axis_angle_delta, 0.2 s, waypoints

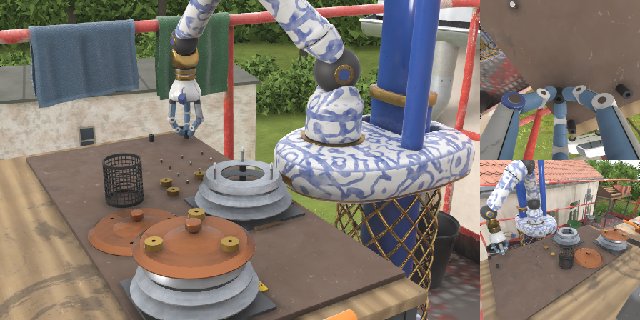R 308 -337 844, 1 0 -100, 50 -86 0, 9, tips 0 -14 146, 10 6 145, -10 6 146. Base. Camera 955 1092 1361, -46 -81 -36, -87 50 0

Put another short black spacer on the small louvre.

position: 0.0 0.0 1.1; rotation: -0.06 0.34 -0.94 0.1; gripper: 0.0; thumb: 0.0 1.2 -0.6; index: -1.5 -0.9 -0.9; middle: 1.5 -0.9 -0.9
base: 0.0 0.0 0.0
